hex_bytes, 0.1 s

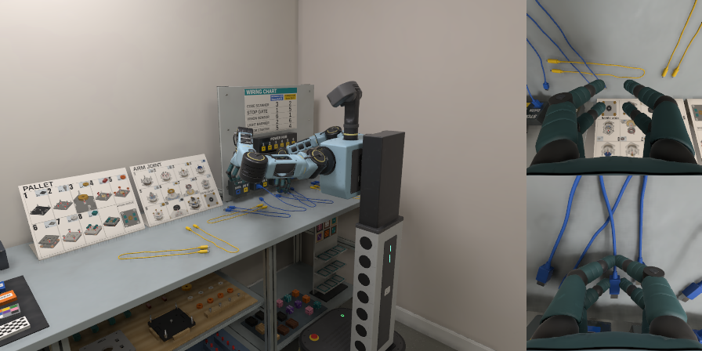R 104 596 1939, 3 100 -2, -59 0 -81, 0, tips 19 -4 131, 19 6 131, -19 13 130, -19 -12 130. L -126 421 1548, -19 96 20, -73 0 -68, 24, tips 19 20 131, 19 -20 131, -19 -20 131, -19 20 131. Base. Camera 626, -1 25 97, 100 2 0

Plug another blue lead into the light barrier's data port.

8467597477F87F2830FFF800800800800800800800800800800800800800800800800800800C8A800800800800800800800800800800800800800800800
